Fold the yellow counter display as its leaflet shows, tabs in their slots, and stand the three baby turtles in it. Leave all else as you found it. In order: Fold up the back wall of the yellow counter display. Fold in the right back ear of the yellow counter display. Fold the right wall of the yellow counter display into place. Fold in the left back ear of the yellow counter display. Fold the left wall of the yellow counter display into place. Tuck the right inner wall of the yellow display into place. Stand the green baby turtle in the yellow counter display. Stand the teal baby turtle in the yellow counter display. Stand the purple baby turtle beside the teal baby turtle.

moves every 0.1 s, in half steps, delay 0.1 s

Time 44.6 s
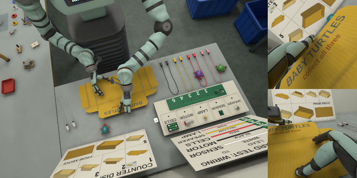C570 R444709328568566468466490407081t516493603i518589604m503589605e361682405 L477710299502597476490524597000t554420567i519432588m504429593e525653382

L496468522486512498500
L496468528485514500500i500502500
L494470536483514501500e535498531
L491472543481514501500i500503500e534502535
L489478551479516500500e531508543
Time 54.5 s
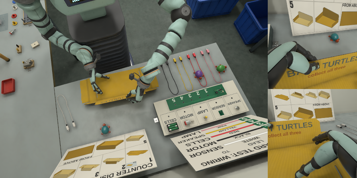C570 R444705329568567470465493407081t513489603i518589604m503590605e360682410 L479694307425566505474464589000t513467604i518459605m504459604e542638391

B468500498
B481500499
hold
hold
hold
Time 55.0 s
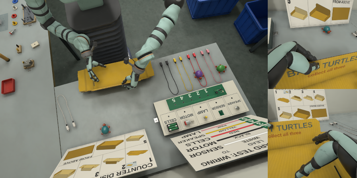C570 R438703347568566469465492407081t513489603i518589604m503590605e356682423 L474693324425566504474465590000t513467604i518459605m504459604e538638403

hold
hold
hold
hold
hold
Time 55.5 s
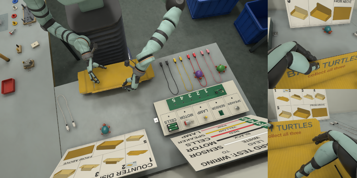C570 R438704346568567469465493407081t513489603i518589604m503590605e356682423 L474693323425566505474465590000t513467604i518459605m504459604e538638403

hold
R501496504500498500500 L504496501500490500500
R499492512500496500500 L508494502500482500500
R499494510500496500500 L505496504
L501498502498496499500
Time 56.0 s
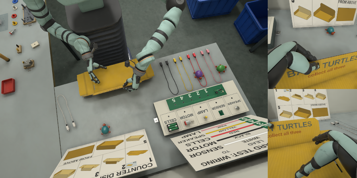C570 R439703346568567470466493406081t513489603i518589604m503590605e356682423 L475693322425566500468464588000t513467604i518459605m504459604e539638404

L500498500
R498498499 L500498500500500500500
hold
hold
hold
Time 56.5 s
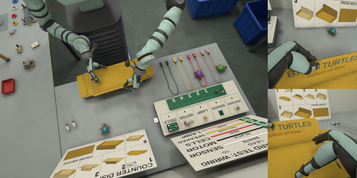C570 R439703346568567471467493406081t513489603i518589604m503590605e355681423 L476694322425566498467465587000t513467604i518459605m504459604e539639405

hold
R499498504 L499496504
hold
R499496502
Lt504464476
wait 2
R503516490
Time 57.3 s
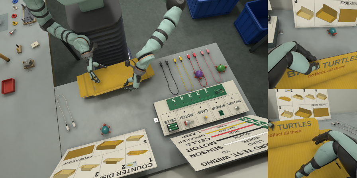C570 R439703346568567471467493406081t513489603i518589604m503590605e355681423 L476693322425566498467465587000t513467604i518459605m504459604e539638405

R505534483
R504530487
R502520494 L497496503498500499500
R498516499 L495494511490500497500
R498516501 L495494517479500494500
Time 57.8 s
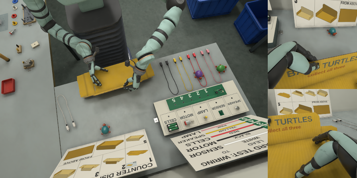C570 R440709343568567471467493406081t513489603i518589604m505590605e357682421 L476693322425566498467465588000t513467603i518459605m504459605e539639405

R499516502 L492494521473500492500
Rt495501500m497499500 L491496524471500492500
Rt493501500m495499501 L490496526469500491500
Rt492501500m494498501 L491498524470500489500
Rt491501500m493498501 L491504523471500492500
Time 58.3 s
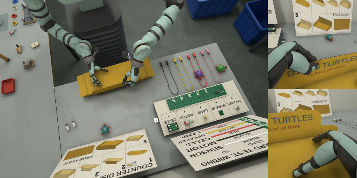C570 R439710344569566471467492406081t518489603i518589604m509591604e357682421 L474692328430569481465490593000t513467603i518459605m504458605e540648416

Rt490501499 L492508521475500493500
Rt489501499m492497501 L493514517481500493500
Rt488501499 L495518511487500496500
Rm492496501 L498518506t506464476
Rm491495501
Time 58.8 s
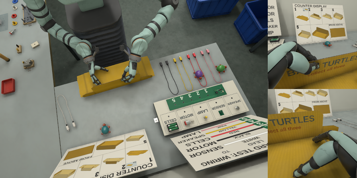C570 R440710344569566471467493406081t517490603i518589604m507592605e357682421 L473692333434568466465513593000t513466603i518459605m504458605e537659428

Rt487500499m491495502
Rt487500499m491494502
R499508498t491508501i500498501m493493501
R499476498t495513501i500492501m496489500e496500493
R497442495501498502500t497515501i500489501m498486500e490498485
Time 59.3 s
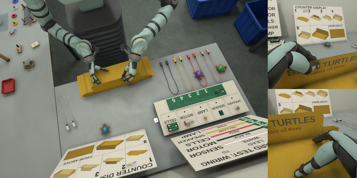C570 R440709344569566470467492406081t514492604i518588605m504590605e357682421 L472692333434567466465514593000t514466603i518459605m504458605e536659429

R495438488494486507500t501511500i500488500m501489500
R492456485488476511500t501510500i500489500m501488500 L498516499
R488472484484472512500t501511500i500489500m500488500
R487484482484470512500t500513500i500488500m500488500
R487488482484470512500t500511500i500488500m500488500
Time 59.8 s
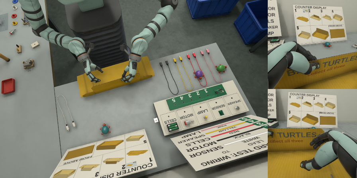C570 R437698341567570476485481403044t513512605i518569606m503569605e348679412 L473692333434567466465514593000t514466603i518459605m504458605e537659429

R488488482484470512500t500510500i500488500m500488500
R488488482484470512500t500510500i500487500m500488500e450460434
R488488482484470512500t500504500i500495500m500496500e452454434
R488488482484470512500t502516495i499488496m500494498
R488488482484470512500t500502500i500496500m500497500
